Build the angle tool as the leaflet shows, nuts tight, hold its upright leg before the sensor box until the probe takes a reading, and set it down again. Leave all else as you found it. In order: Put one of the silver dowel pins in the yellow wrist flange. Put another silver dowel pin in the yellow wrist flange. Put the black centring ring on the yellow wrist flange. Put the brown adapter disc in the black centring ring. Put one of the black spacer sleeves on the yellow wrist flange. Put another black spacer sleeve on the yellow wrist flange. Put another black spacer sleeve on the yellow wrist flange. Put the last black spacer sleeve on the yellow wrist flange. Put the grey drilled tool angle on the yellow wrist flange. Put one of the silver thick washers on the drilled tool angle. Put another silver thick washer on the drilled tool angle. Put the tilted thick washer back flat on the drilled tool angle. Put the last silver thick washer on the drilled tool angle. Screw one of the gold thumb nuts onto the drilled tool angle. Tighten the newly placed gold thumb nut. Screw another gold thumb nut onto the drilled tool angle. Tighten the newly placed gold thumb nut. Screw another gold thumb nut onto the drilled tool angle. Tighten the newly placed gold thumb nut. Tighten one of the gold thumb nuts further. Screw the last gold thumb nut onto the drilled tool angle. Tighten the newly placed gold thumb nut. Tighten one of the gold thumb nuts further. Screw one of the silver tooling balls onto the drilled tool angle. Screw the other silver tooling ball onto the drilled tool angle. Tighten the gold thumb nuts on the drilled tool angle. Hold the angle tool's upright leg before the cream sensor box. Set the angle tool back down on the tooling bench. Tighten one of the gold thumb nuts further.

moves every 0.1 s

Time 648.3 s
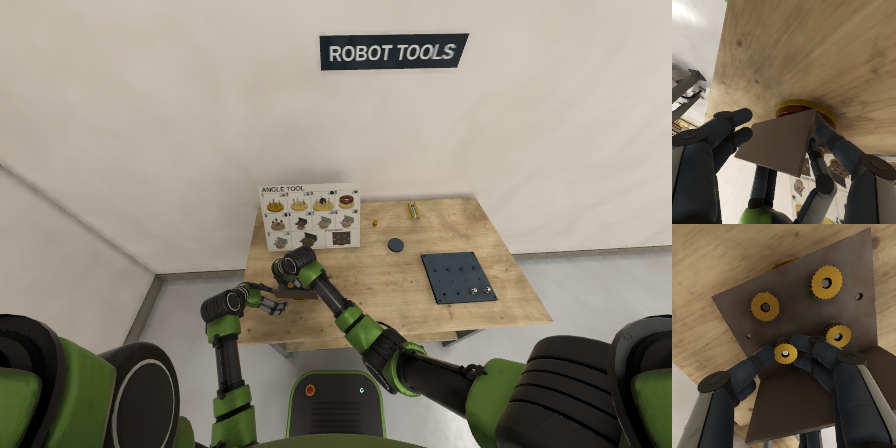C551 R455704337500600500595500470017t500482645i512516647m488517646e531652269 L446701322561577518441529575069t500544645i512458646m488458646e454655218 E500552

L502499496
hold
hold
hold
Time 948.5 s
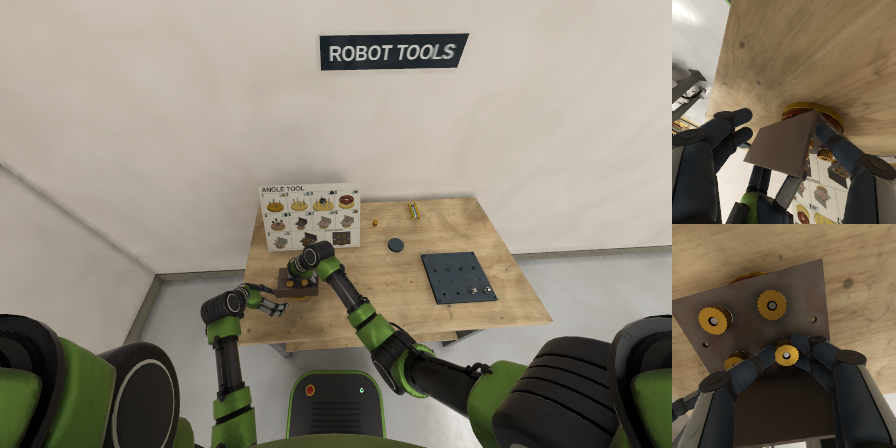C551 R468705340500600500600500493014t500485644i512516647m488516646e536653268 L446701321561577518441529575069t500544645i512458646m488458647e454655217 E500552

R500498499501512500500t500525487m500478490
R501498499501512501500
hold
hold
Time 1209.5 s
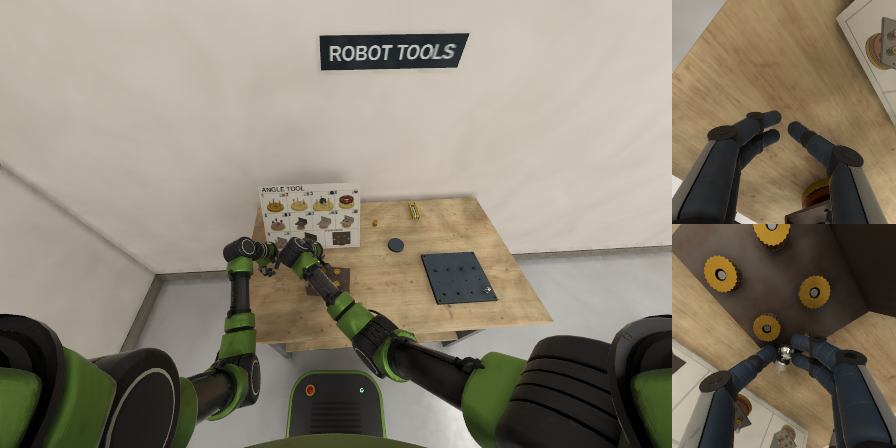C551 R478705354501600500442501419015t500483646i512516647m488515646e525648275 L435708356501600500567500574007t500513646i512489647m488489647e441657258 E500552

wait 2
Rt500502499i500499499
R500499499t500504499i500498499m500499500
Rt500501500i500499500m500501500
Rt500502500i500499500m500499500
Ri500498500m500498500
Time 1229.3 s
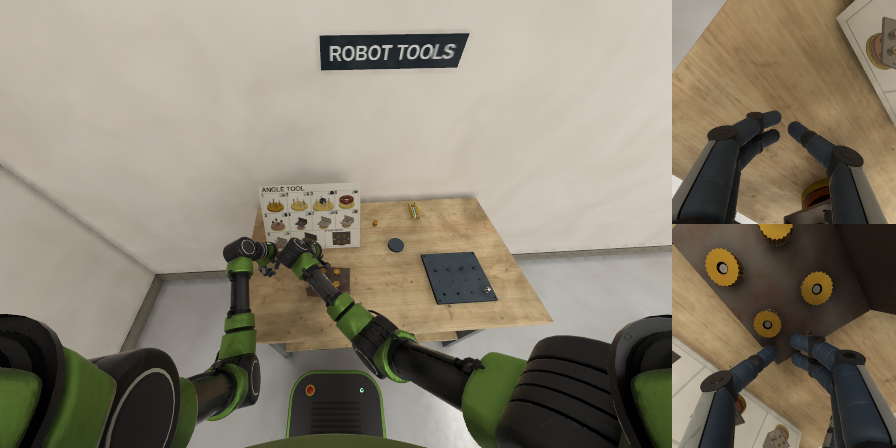C551 R477705354501600500446501416014t500484646i512515646m488515647e525648275 L435708355501600500567500575007t500513646i512489647m488489647e441657258 E500552

R499484500 L498499484500496500500
R499478501 L497499478500493500500
R497475503 L494500472500490501500
R495474504 L492500468500487501500
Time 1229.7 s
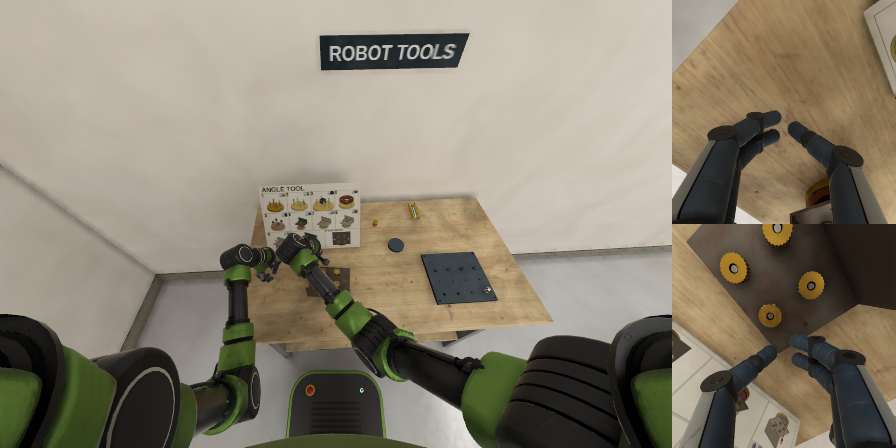C551 R476698354501600500446501416014t500484646i512515646m488515647e524648276 L433708348500600500561500580007t500513646i512489647m488489647e442658252 E500552

R494478504 L492500468500487501500
R495483502 L494499471500489500500
R498490501 L495499477500493500500
L496500482500496500500
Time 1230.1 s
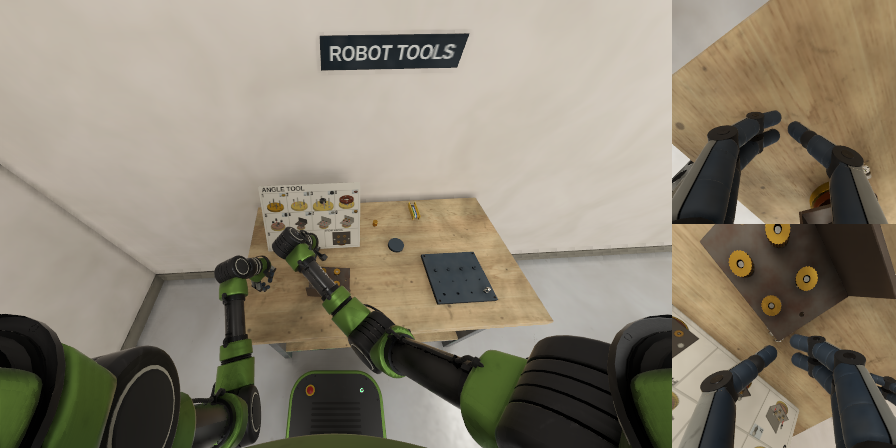C551 R474693356501600500446501416014t500484646i512515646m488515647e523646278 L431708340500600500551500586007t500513646i512489647m488489647e444659242 E500552

L498500489
hold
hold
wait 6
L501498499
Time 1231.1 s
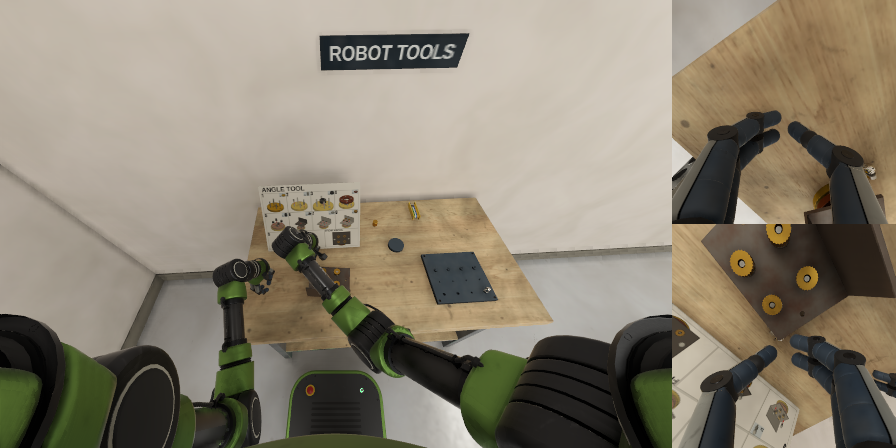C551 R474693356501600500446501416014t500484646i512515646m488515647e522646278 L431708338500600500550500586007t500513646i512489647m488489647e445659240 E500552

R501499499e499503501 Le500504501
Re499507501 Le500508501
R501498499e499511501 Le499513502
Re498515502 Le499517503
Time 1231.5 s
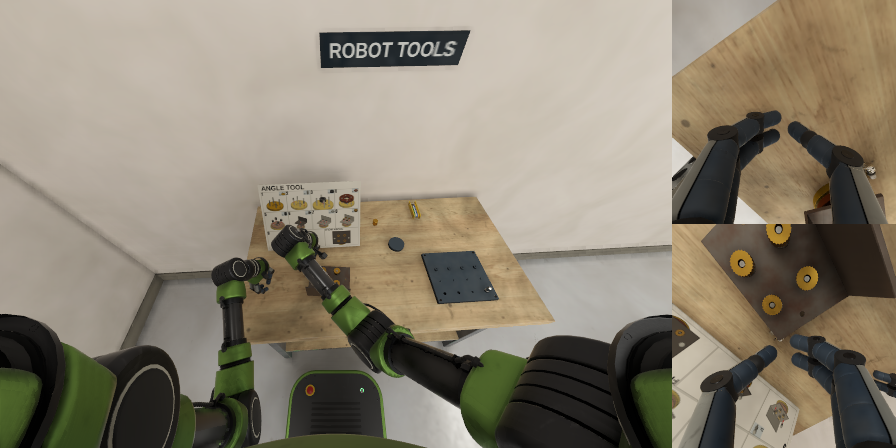C551 R474691356501600500446501416014t500484646i512515646m488515647e522646278 L431706338500600500550500586007t500513646i512489647m488489647e445659240 E500552

Re498518503 Le499520504
Re497521503 L501498499e499524504
Re496523504 Le499526505
Re496524504 Le498528506
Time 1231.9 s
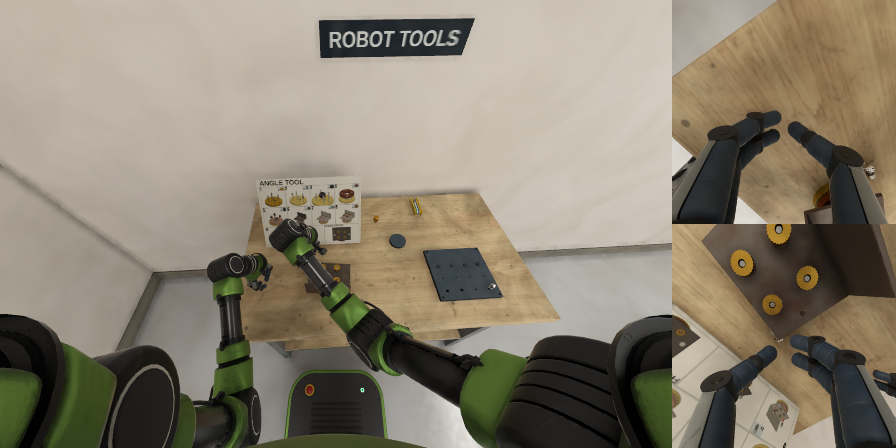C551 R474683356501600500446501416014t500484646i512515646m488515647e522644279 L431698338500600500550500586007t500513646i512489647m488489647e445658241 E500552

Re495524505 L501499499e498528507
Re495524505 Le498528508
Re495522505 Le498527509
Re495520505 Le498525509
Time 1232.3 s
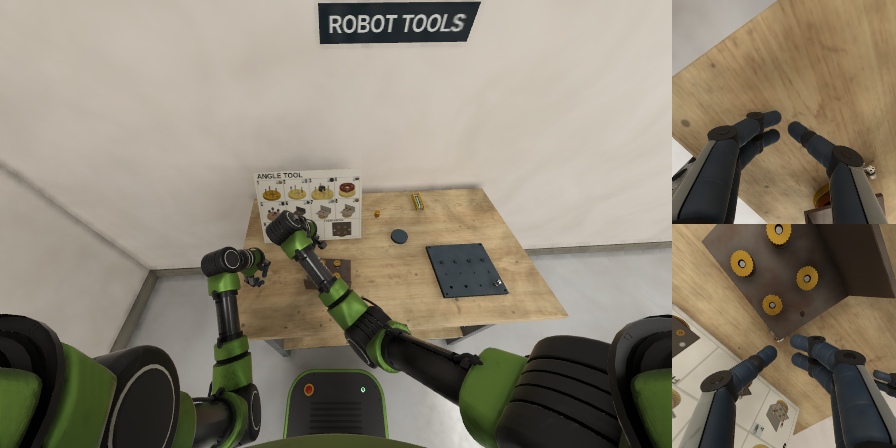C551 R474675356501600500446501416014t500484646i512515646m488515647e520643280 L431689338500600500550500586007t500513646i512489647m488489647e444658243 E500552

Re495518505 Le498522509
R501500499e496515504 L501500499e498518508
hold
Re498508502 Le499510504
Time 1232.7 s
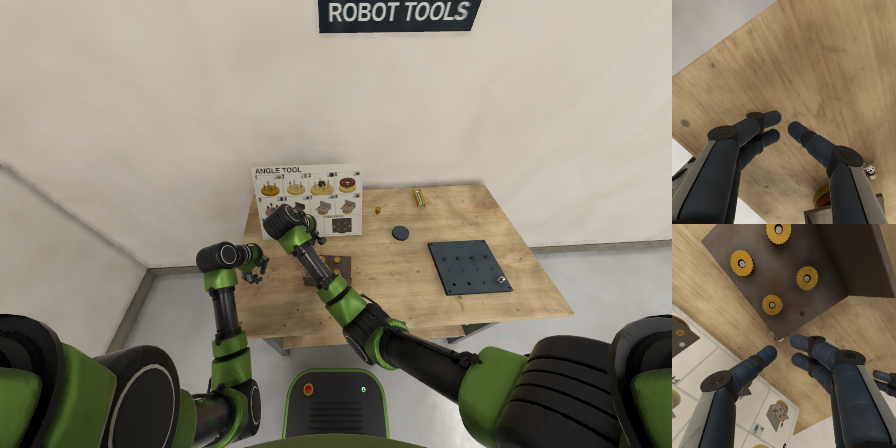C551 R474669356501600500446501416014t500484646i512515646m488515647e519643281 L431684338500600500550500586007t500513646i512489647m488489647e444658245 E500552

R501500499
hold
hold
hold
R507499499t500494500i500506500m500506500 Lt500505500i500495500m500494500
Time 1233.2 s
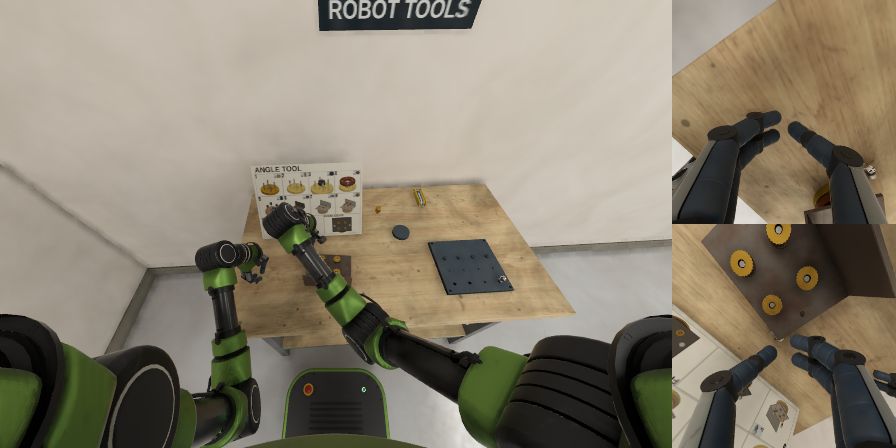C551 R474668356501600500446501416014t500484646i512515646m488515647e519643282 L431683338500600500550500586007t500513646i512489647m488489647e443659245 E500552

R514498500t500492500i500508500m500508500
R527497500 Li500495500
R539496501 Lm500498500
R552495501500503500500
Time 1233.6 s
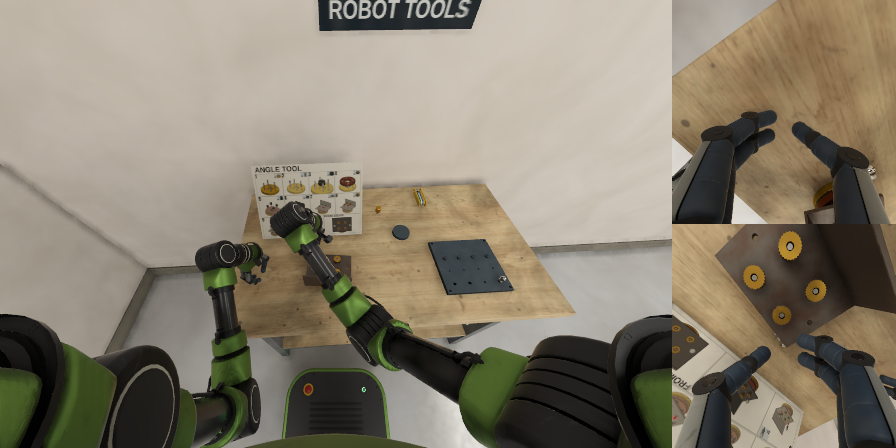C551 R481667356501600500446501416029t500476646i512522646m488523647e522645281 L431683338500600500550500586017t500518646i512483647m488483647e444659245 E500552

R561494502500505500500
R568493501500509500500
R572493500500511500500
R572495498500513500500 L503499501
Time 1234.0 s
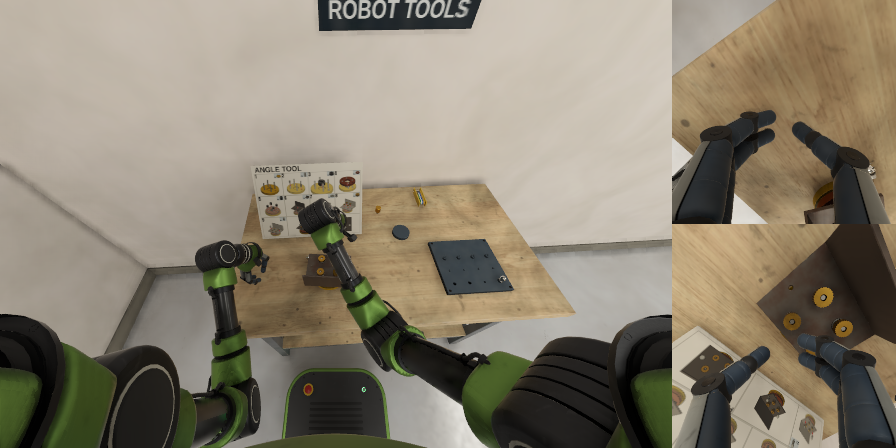C551 R500665357501600500440500420030t500476646i512523646m488523647e531649278 L431683338500600500550500586018t500518646i512483647m488483647e443659245 E500552

R570498497500513500500 L506499504
R571501496500513499500 L511499509
R572502496500513499500 L515499514
R573502495500514499500 L519499518
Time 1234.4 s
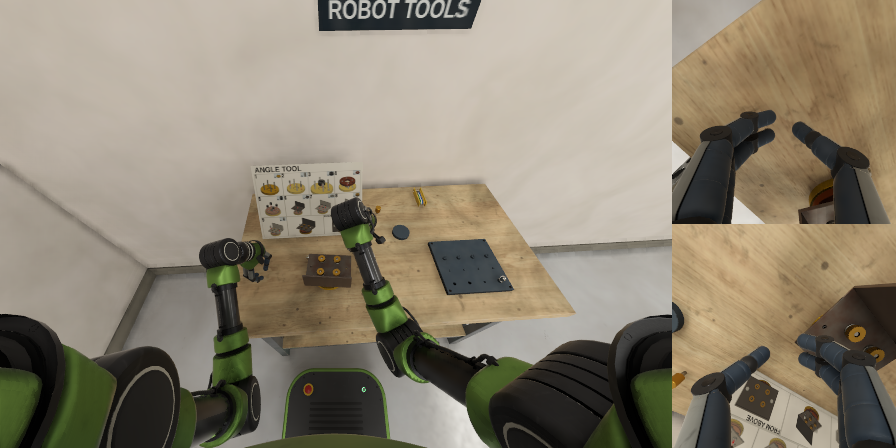C551 R522665356501600500429500429030t500476646i512523646m488523647e540652275 L433682341500600500550500586018t500518646i512483647m488483647e443659247 E500552

R572501494500514500500 L521498521
R572501494500514500500 L522496523
R572501495500513500500 L523496523
R571500497500513499500 L524496522
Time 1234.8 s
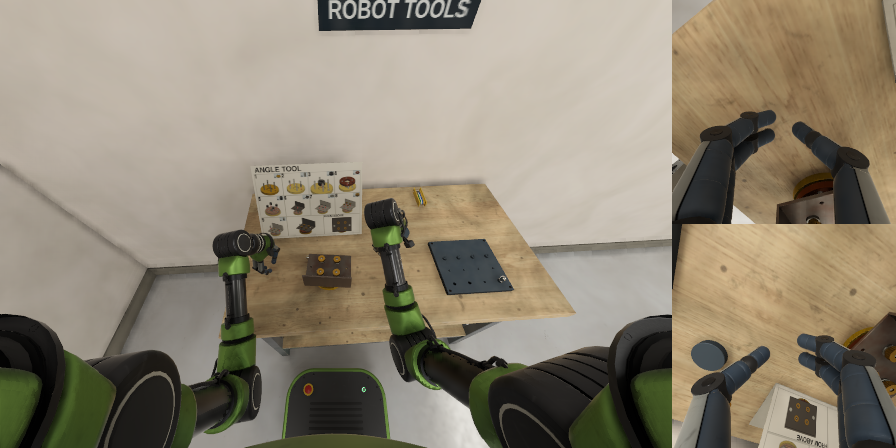C551 R545666355500600500419500441030t500476646i512523646m488523647e547654272 L440682348500600500550500586018t500518646i512483647m488483647e442658253 E500552

R571501497500513499500 L524497520
R571501495500514499500 L525498520
R571502493501514499500 L525499519
R570501492501514500500 L526499520
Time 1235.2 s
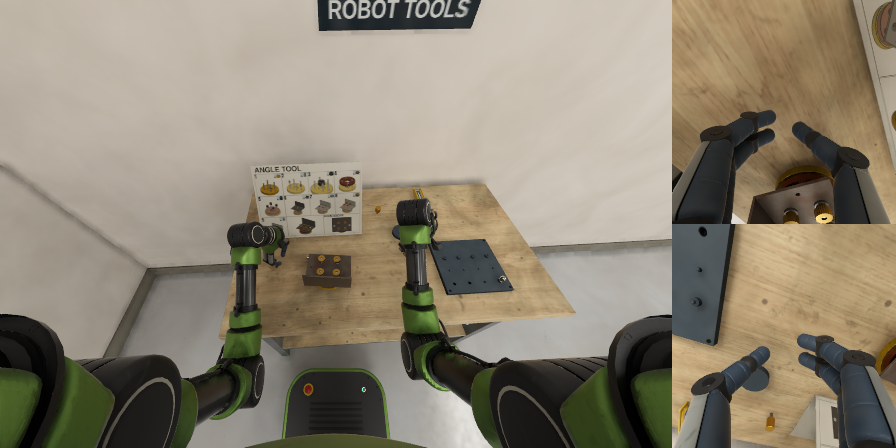C551 R567666354500600499411500453030t500476646i512523646m488523647e553654272 L447681354500600500550500586018t500518646i512483647m488483647e443657259 E500552

R569500492500513500500 L526500520
R569500493500513500500 L526499520
R568502494500513499500 L526500520
R568508494500514499500 L525501518
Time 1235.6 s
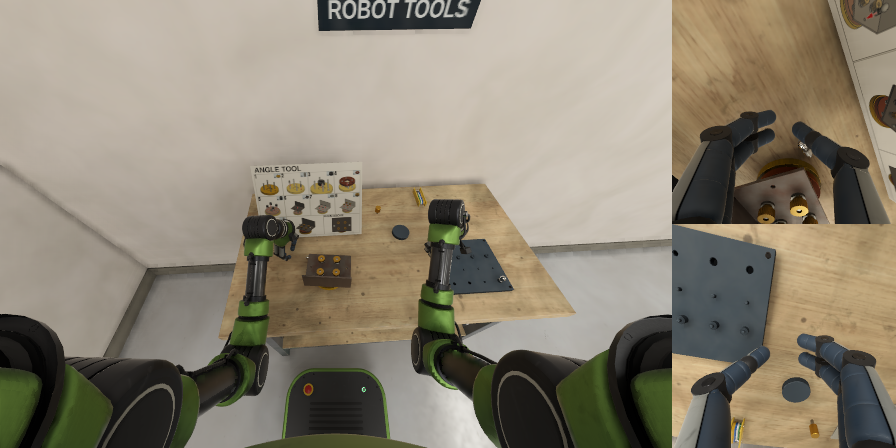C551 R589667352499600500406499467030t500476646i512523646m488523647e559654273 L455681361500600500550500586018t500518646i512483647m488483647e444656265 E500552

R568513493500513499500 L525504514
R567519491500512499500 L523507508
R566523488500510499500 L520510501
R559523488 L516510497
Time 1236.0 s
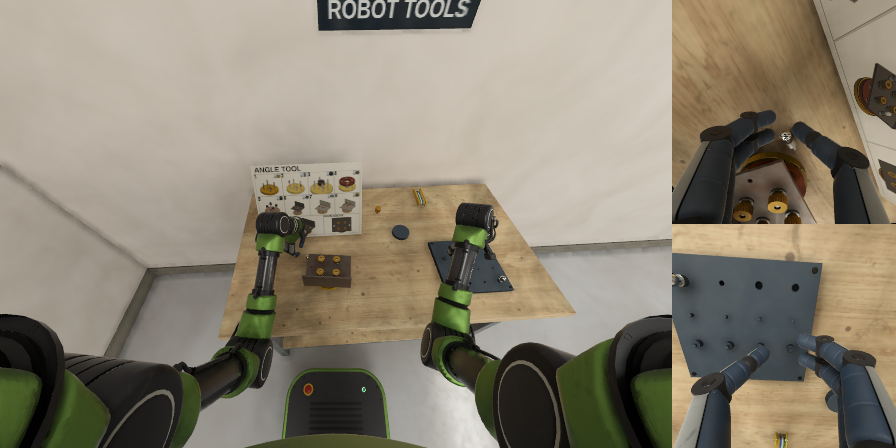C551 R610672350499600499402499480030t500476646i512523646m488523647e566653274 L463683365500600500550500586018t500518646i512483647m488483647e446655268 E500552

R552521489 L511509496
R539516492 L506506497
R529511494 L503503498
R516506496
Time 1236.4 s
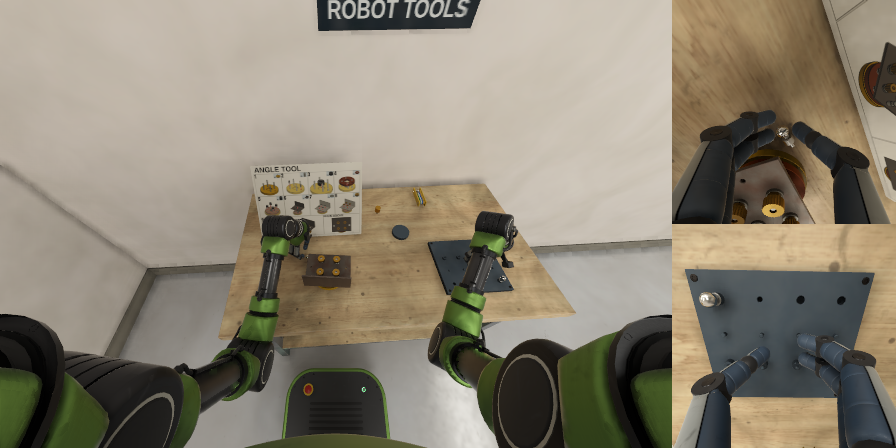C551 R624678348500600499402499483030t500476646i512523646m488523647e570652273 L465686364500600500550500586018t500518646i512483647m488483647e446656267 E500552

hold
R502500498501500500500
R500499499
hold
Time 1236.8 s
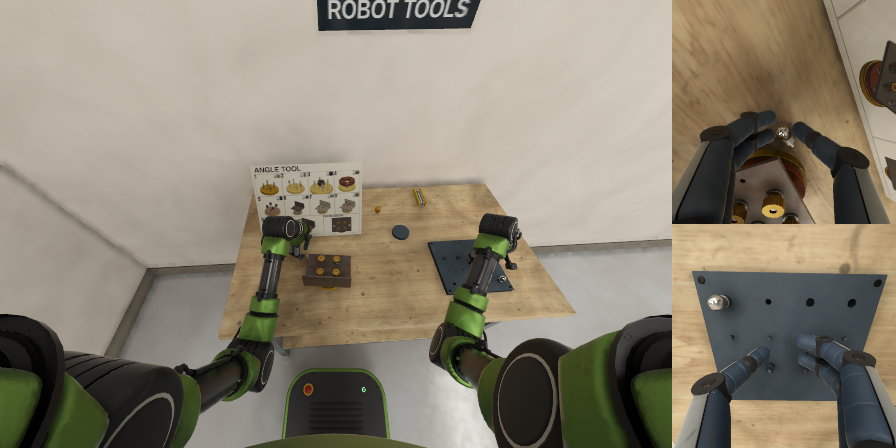C551 R627679347500600500402500482030t500476646i512523646m488523647e570652273 L466686364500600500550500586018t500518646i512483647m488483647e446656267 E500552

hold
hold
hold
R499499499
R498499499 L498500499
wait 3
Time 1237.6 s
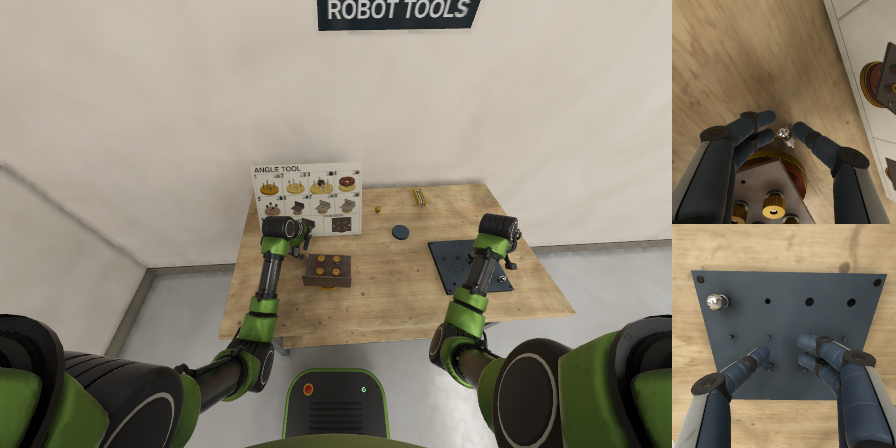C551 R627679347500600500402500482030t500476646i512523646m488523647e570652273 L465686364500600500550500586018t500518646i512483647m488483647e446656267 E500552

L499499499
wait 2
L501501499500498500500t500502500i500499500m500499500
L504502498500497501500
L507504497m500499500
L508504496m500499500
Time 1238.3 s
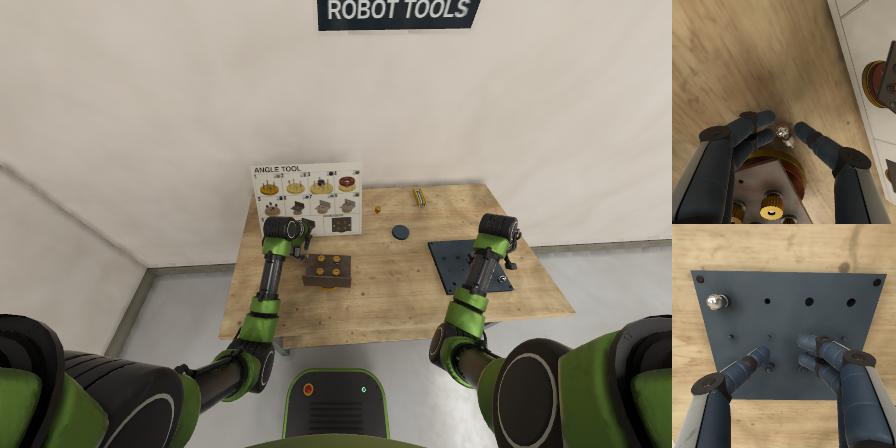C551 R627679347500600500402500482030t500476646i512523646m488523647e570652273 L466687364499600500548500588020t500519646i512482647m488482647e447656266 E500552

L509505496501499500500
L509505496
L508506496
L506506497
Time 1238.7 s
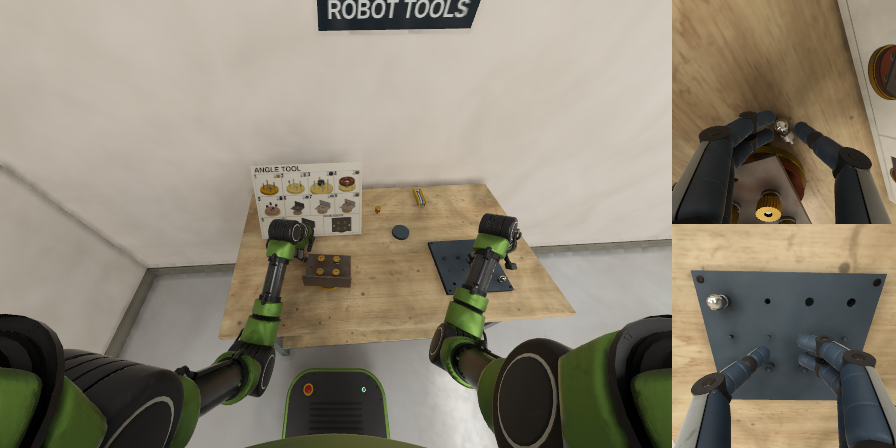C551 R627679347500600500402500482030t500476646i512523646m488523647e570652273 L469688363499600501548500588021t500520646i512482647m488482647e447656265 E500552

L504506497
L502505498
L500504498
hold
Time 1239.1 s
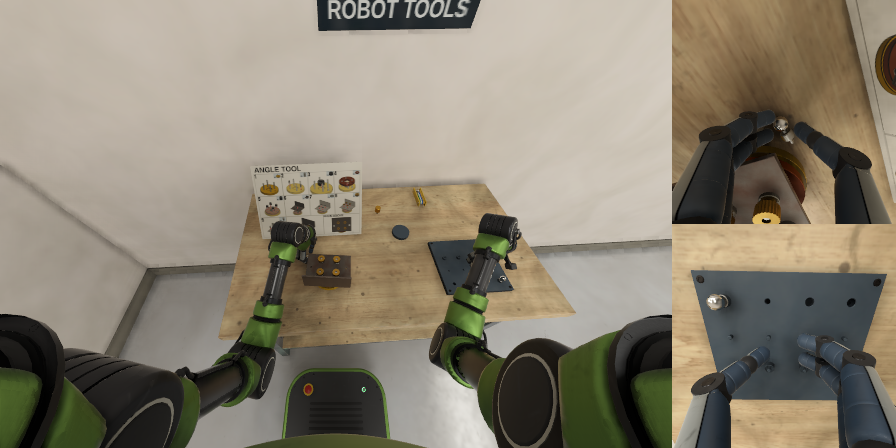C551 R627679347500600500402500482030t500476646i512523646m488523647e570652273 L470690362499600501548500588021t500520646i512482647m488482647e447656264 E500552

hold
L499501499
hold
hold
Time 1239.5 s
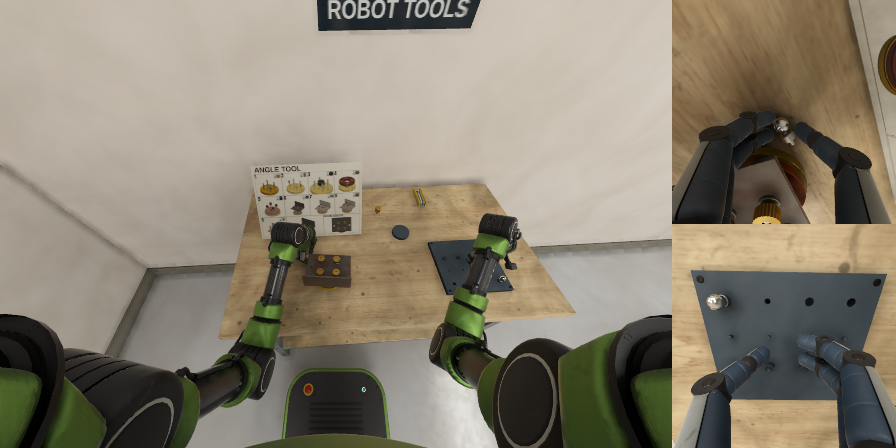C551 R627679347500600500402500482030t500476646i512523646m488523647e570652273 L470691362499600501548500588021t500520646i512482647m488482647e447656264 E500552

L500499499
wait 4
L500501499
L500502499
L501503498
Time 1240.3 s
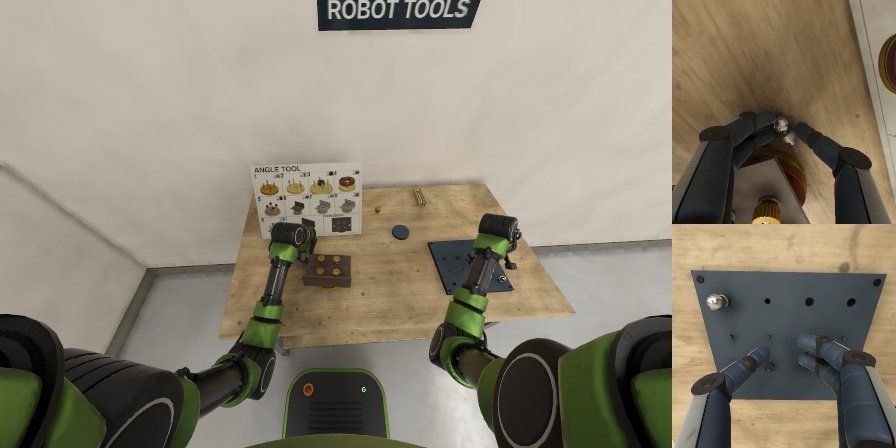C551 R627679347500600500402500482030t500476646i512523646m488523647e570652273 L471691362499600501548500588021t500520646i512482647m488482647e447656264 E500552

L500502498
L500502498
hold
hold
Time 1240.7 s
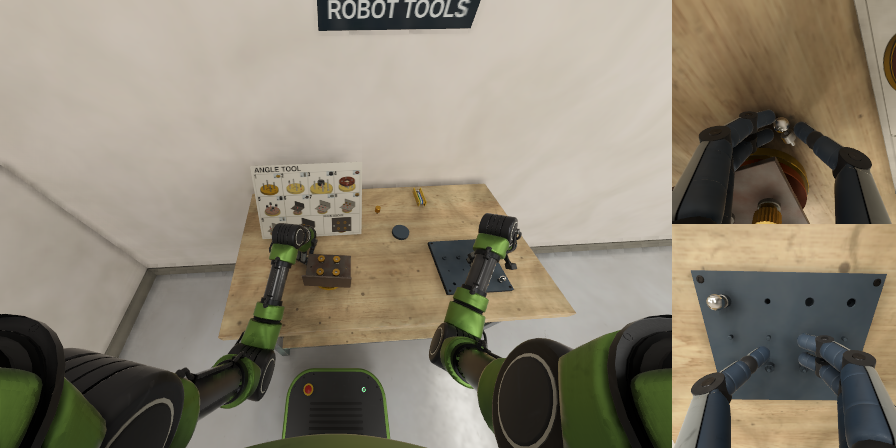C551 R627679347500600500402500482030t500476646i512523646m488523647e570652273 L471692362499600501548500588021t500520646i512482647m488482647e447656263 E500552

hold
L499499499
hold
hold
hold
hold
hold
L499500500
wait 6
Lt500495500i500506500m500505500
hold
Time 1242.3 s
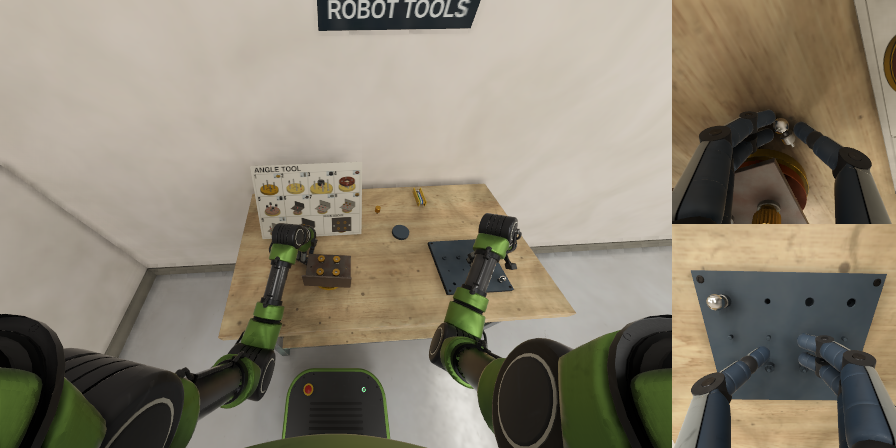C551 R627679347500600500402500482030t500476646i512523646m488523647e570652273 L471692362499600501548500588019t500519646i512483647m488482647e447656263 E500552

L500500499t500495500m500505500
Lt500497499i500502499m500502499
Lt500496499i500503499m500503499
Li500504499
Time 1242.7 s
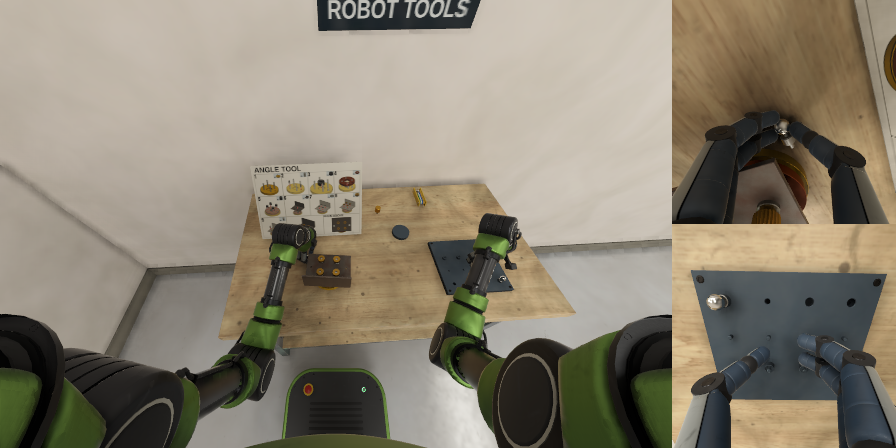C551 R627679347500600500402500482030t500476646i512523646m488523647e570652273 L471692362499600501548500588011t500514645i512487647m488487646e447656263 E500552

Lt500497499
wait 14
Lt500497499
hold
hold
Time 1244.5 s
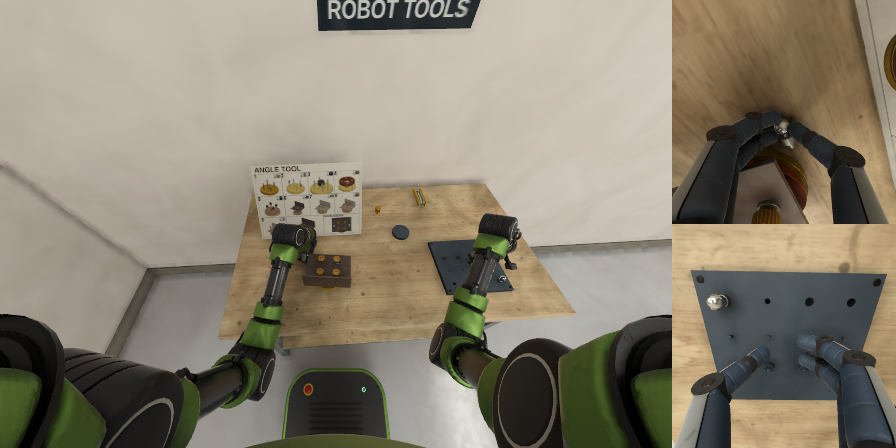C551 R627679347500600500402500482030t500476646i512523646m488523647e570652273 L471692362499600501548500588009t500514645i512487647m488487646e447656263 E500552

Lm500502499
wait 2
L498498500
L497496500
L497495500
hold
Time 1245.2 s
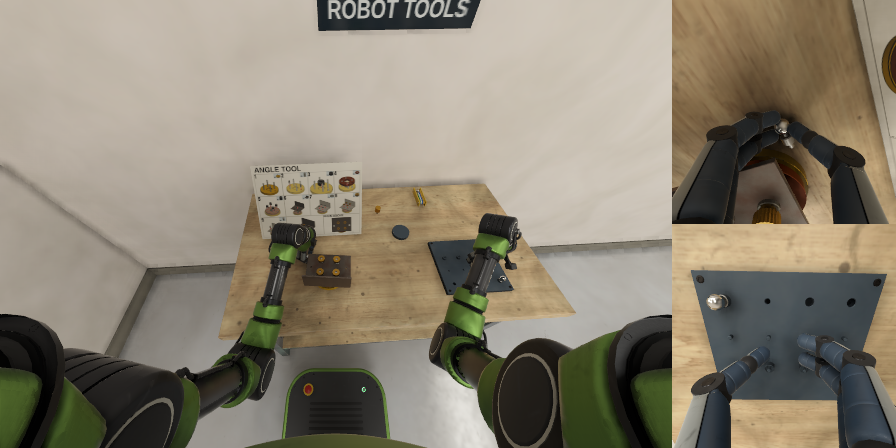C551 R627679347500600500402500482030t500476646i512523646m488523647e570652273 L470692362499600501548500588009t500514645i512487647m488487646e447656264 E500552

hold
hold
hold
L497499500
L496499501
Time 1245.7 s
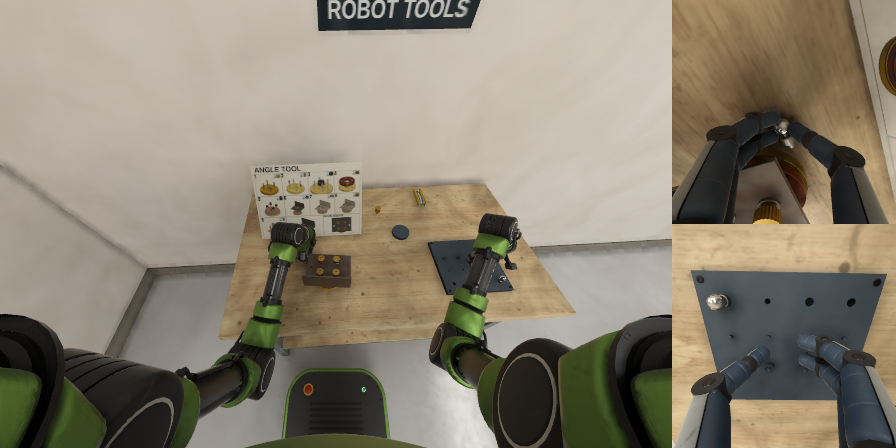C551 R627679347500600500402500482030t500476646i512523646m488523647e570652273 L470691362499600501548500588009t500514645i512487647m488487646e447656264 E500552

L493498503
L492496505
L490495506
L489494506
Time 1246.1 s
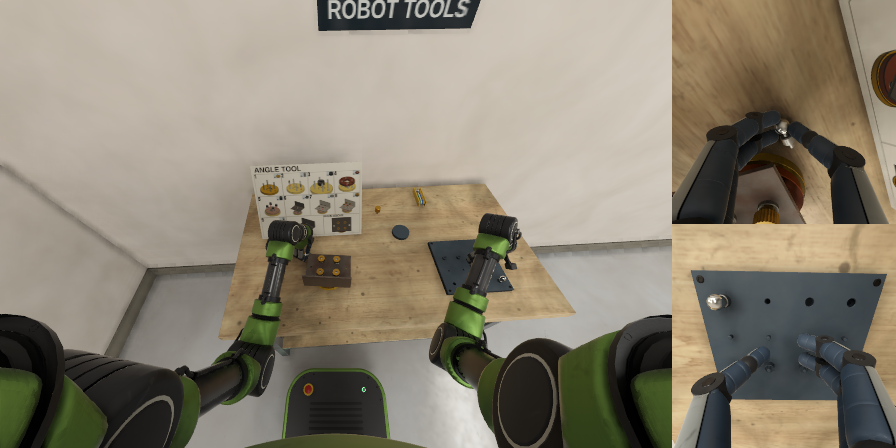C551 R627679347500600500402500482030t500476646i512523646m488523647e570652273 L468690364499600501548500588009t500514645i512487647m488487646e447656265 E500552

L488494506
L489494506
L491495505
L492496503
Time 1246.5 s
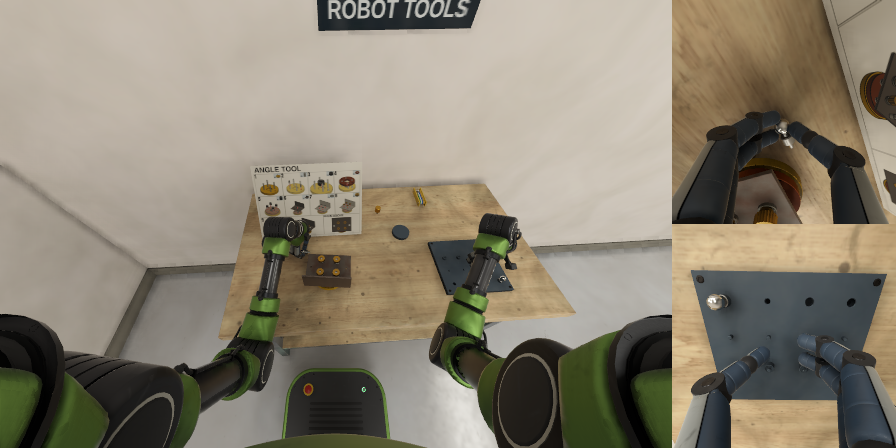C551 R627679347500600500402500482030t500476646i512523646m488523647e570652273 L465689366499600501548500588009t500514645i512487647m488487646e446655267 E500552

L495497501
R499499499
hold
Li500504498m500501500
